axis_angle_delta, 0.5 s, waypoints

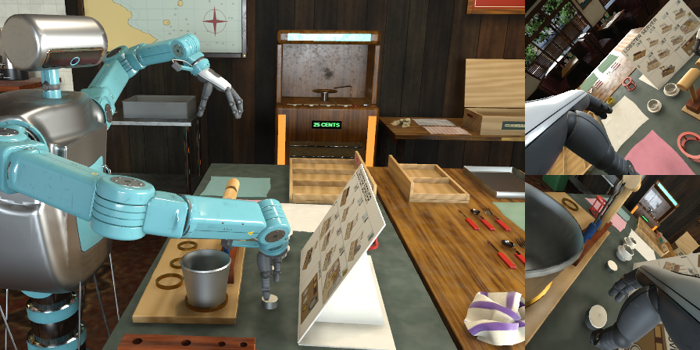R 570 -152 52, 0 0 -100, 15 99 0, 61, tips 15 9 124, 21 85 126, 4 85 125. L 411 349 353, 0 0 -100, -99 15 0, 96, tips 15 12 123, 21 -106 124, 4 -106 125. Base. Camera 567 -1133 601, -1 96 -28, 100 2 1

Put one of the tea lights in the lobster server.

right position: 0.1 0.0 -0.7; rotation: -0.23 -0.85 -0.47 0.2; gripper: 6.2; thumb: 0.0 -0.1 0.0; index: 0.0 0.0 0.0; middle: 0.0 0.0 0.0
left position: 0.0 0.0 0.0
base: 0.0 0.0 0.0
